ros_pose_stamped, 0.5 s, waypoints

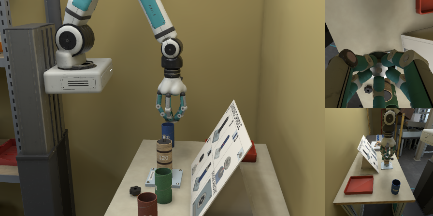R 418 -82 196, -1 -1 -100, 30 -95 1, 21, tips 0 -18 146, 18 -6 146, 11 15 145, -11 15 145, -18 -5 145. Camera 393 -1379 619, -1 96 -29, 100 0 -2
pose: {position: {x: 0.4182, y: -0.0817, z: 0.1960}, orientation: {x: 0.988, y: 0.154, z: -0.004, w: 0.004}}
gripper: {position: 0.0210}
thumb: {thumb_x: 0.0000, thumb_y: -0.0181, thumb_z: 0.1456}
index: {index_x: 0.0183, index_y: -0.0056, index_z: 0.1457}
middle: {middle_x: 0.0112, middle_y: 0.0148, middle_z: 0.1450}
ring: {ring_x: -0.0110, ring_y: 0.0153, ring_z: 0.1450}
little: {little_x: -0.0181, little_y: -0.0053, little_z: 0.1455}

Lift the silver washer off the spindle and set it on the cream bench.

pose: {position: {x: 0.4301, y: -0.0374, z: 0.0877}, orientation: {x: 0.997, y: 0.078, z: -0.003, w: 0.001}}
gripper: {position: 0.0064}
thumb: {thumb_x: 0.0000, thumb_y: -0.0075, thumb_z: 0.1401}
index: {index_x: 0.0026, index_y: -0.0010, index_z: 0.1372}
middle: {middle_x: 0.0017, middle_y: 0.0035, middle_z: 0.1370}
ring: {ring_x: -0.0014, ring_y: 0.0040, ring_z: 0.1370}
little: {little_x: -0.0021, little_y: -0.0023, little_z: 0.1365}
